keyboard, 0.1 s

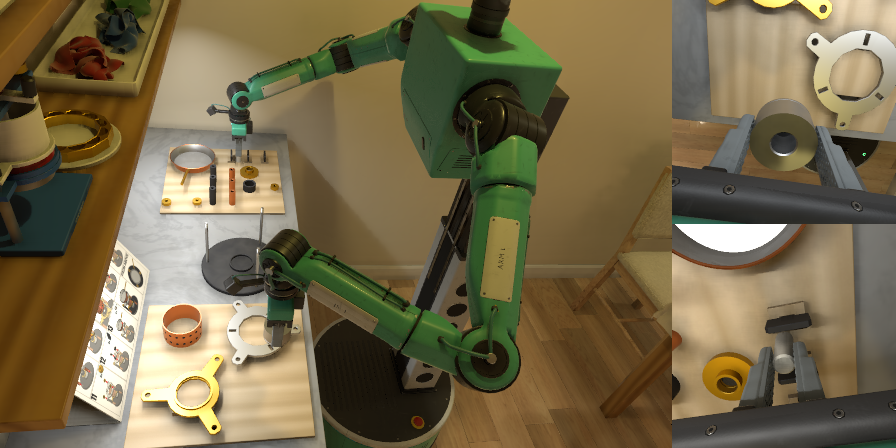R -203 961 1454, 0 100 0, -15 0 99, 18. L -2 815 610, 0 100 0, -8 0 100, 55. Base. Camera 1015, 9 65 76, 99 -14 0

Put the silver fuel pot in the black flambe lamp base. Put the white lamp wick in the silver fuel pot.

R> x3 L> a7 r1 w20 x4
